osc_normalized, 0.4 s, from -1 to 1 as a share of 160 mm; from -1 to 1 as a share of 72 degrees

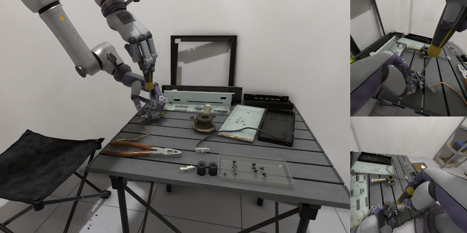R 565 27 180, 24 2 -97, -17 -98 -6, 14, tips 14 35 136, 24 69 138, 6 63 137, -11 28 71. L 602 62 23, -30 -55 -78, -88 48 0, 30, tips 17 -29 136, 24 -74 137, 6 -79 137, -11 -28 70. Camera 145 -487 320, 66 63 -40, 69 -72 -1

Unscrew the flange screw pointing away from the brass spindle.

[0.007, -0.011, 0.003, -0.050, -0.033, 0.502, 1.00, 0.001, 0.006, 0.000, 0.000, 0.000, 0.000, 0.000, 0.000, 0.000, 0.000, 0.000, 0.000, 0.000, 0.000, 0.000, 0.000, 0.000, 0.000, 0.71, -0.004, 0.008, 0.003, 0.000, 0.000, 0.000, 0.000, 0.000, 0.000, 0.000, 0.000, 0.000]
